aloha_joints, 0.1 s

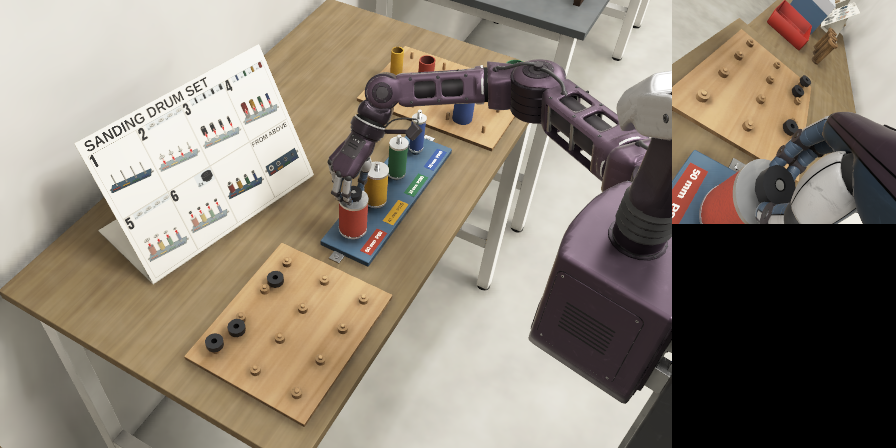R joints 83 30 -94 67 121 -62 -65, 561 -69 117, 0 -1 -100, -1 100 -1, 24, tips 13 20 104, 20 58 105, 5 56 105, -8 34 52, -18 33 47. Torso joints 731. Base. Camera -70 662 1107, 45 -49 -74, -74 -67 0
[1.454, 0.532, -1.636, 1.161, 2.106, -1.082, -1.137, 0.30, 0.013, 0.020, 0.104, 0.020, 0.058, 0.105, 0.005, 0.056, 0.105, -0.008, 0.034, 0.052, -0.018, 0.033, 0.047, 0.731, 0.000, 0.000, 0.000]

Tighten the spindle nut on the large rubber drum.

[1.543, 0.631, -1.794, 1.419, 1.923, -0.757, -0.572, 0.12, 0.015, 0.041, 0.098, 0.019, 0.047, 0.102, 0.005, 0.047, 0.101, -0.008, 0.034, 0.051, -0.018, 0.033, 0.045, 0.731, 0.000, 0.000, 0.000]
